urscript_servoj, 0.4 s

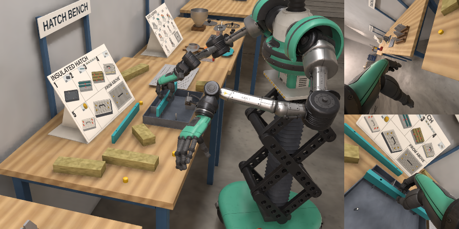R joints 52 24 -64 98 13 -97 76, 524 -85 76, 0 -10 -100, 93 -38 4, 6, tips 15 36 124, 24 58 125, 6 57 125, -10 42 56, -22 41 51. L joints 30 65 -28 104 23 -88 49, 493 478 139, -14 35 -93, -85 -53 -7, 96, tips 15 12 123, 21 -106 124, 4 -106 125, -13 -107 122, -28 -104 102. Torso joints 305. Base. Camera 681 1435 831, -11 -87 -48, -99 12 1
servoj([0.9071, 0.4197, -1.1135, 1.7032, 0.2327, -1.6985, 1.3234]) # right
rq_move(238) # right
set_thumb([0.015, 0.036, 0.124]) # right
set_index([0.024, 0.058, 0.125]) # right
set_middle([0.006, 0.057, 0.125]) # right
set_ring([-0.010, 0.042, 0.056]) # right
set_little([-0.022, 0.041, 0.051]) # right
servoj([0.5312, 1.1277, -0.4955, 1.8154, 0.4027, -1.5275, 0.8480]) # left
rq_move(0) # left
set_thumb([0.015, 0.012, 0.123]) # left
set_index([0.021, -0.106, 0.124]) # left
set_middle([0.004, -0.106, 0.125]) # left
set_ring([-0.013, -0.107, 0.122]) # left
set_little([-0.028, -0.104, 0.102]) # left
set_torso([0.305])
set_base([0.000, 0.000, 0.0000])

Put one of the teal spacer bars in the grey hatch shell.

servoj([0.8763, 0.4064, -1.1375, 1.6514, 0.1985, -1.6506, 1.3362]) # right
rq_move(255) # right
set_thumb([0.016, 0.054, 0.117]) # right
set_index([0.022, 0.049, 0.121]) # right
set_middle([0.006, 0.047, 0.119]) # right
set_ring([-0.011, 0.043, 0.056]) # right
